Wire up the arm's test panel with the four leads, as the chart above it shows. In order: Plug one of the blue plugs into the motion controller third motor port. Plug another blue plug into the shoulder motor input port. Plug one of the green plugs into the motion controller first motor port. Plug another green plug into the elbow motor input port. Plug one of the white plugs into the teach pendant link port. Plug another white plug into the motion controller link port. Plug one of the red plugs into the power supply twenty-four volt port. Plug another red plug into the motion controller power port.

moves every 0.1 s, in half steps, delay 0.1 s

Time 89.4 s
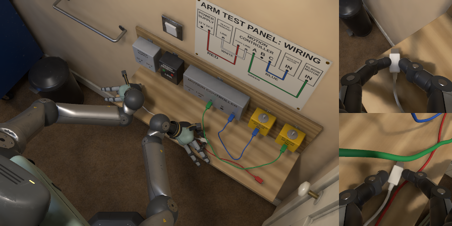C566 R517842378569573501506495400017t500481645i523602629m500516647r477602629e481780295 L438839438475574563595506532009t500513643i523397628m500486645r477397628e376782381

Rt500524488i500494505m500464478r500494505
Rt500526486i500494505m500463476r500494505
R500498498t500526486i500494505m500463476r500494505
Ri500494505r500494505
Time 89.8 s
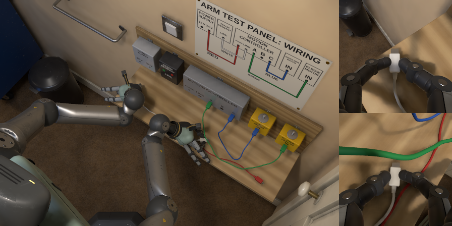C566 R517843378569573501506495400010t500485644i523598633m500512645r477597633e481780295 L438839438475574563595506532009t500513643i523397628m500486645r477397628e376782381

Rt500525487i500493505r500493505
R499498496i500493504r500493505
Ri500494504r500496503
Ri500493504r500495503
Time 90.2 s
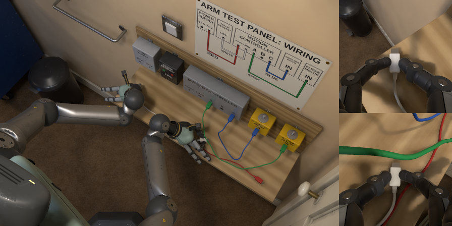C566 R517843378569573501506495400009t500485643i523590639m500512645r477590639e481780295 L439839438475574563595506532009t500513643i523397628m500486645r477397628e376782381

Ri500493504r500497502
Ri500495503r500499500
R501496496i500496502r500499500
R503496493
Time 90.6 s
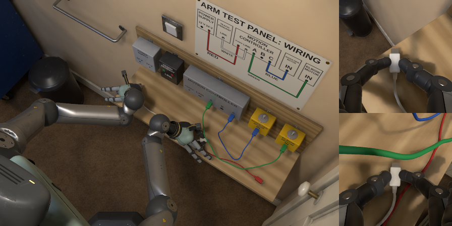C566 R517843378569573501506495400009t500485643i523583643m500512645r477587641e481781295 L439839438475574563595506532009t500513643i523397628m500486645r477397628e376782381

Rr500496502
Ri500498501r500495503
hold
hold
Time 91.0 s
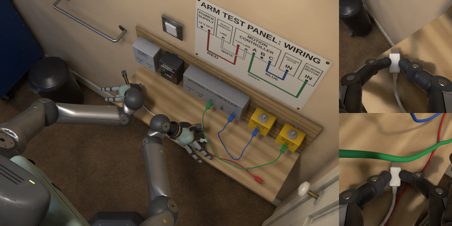C566 R518843378569573501506495400009t500485643i523580644m500512645r477584643e481781294 L439839437475574563595506532009t500513643i523397628m500486645r477397628e376782381

hold
Ri500513492r500512493
Ri500516490r500515490
Ri500516490
